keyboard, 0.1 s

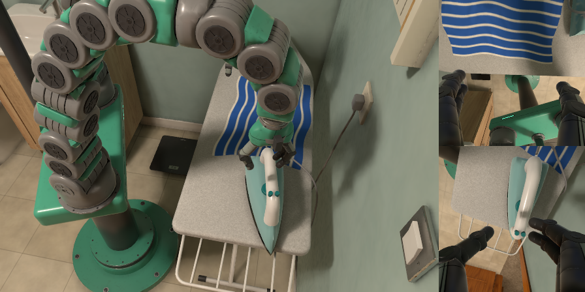R 108 622 491, -1 100 6, 97 0 23, 50, tips 0 -35 145, 12 32 146, -12 32 146. L 43 582 859, 0 100 0, -21 0 -98, 126, tips 0 75 145, 12 -74 147, -12 -74 147. Camera 1721, 0 75 66, 100 0 0

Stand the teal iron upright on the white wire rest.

R> d5 f7 w5 e4 z6
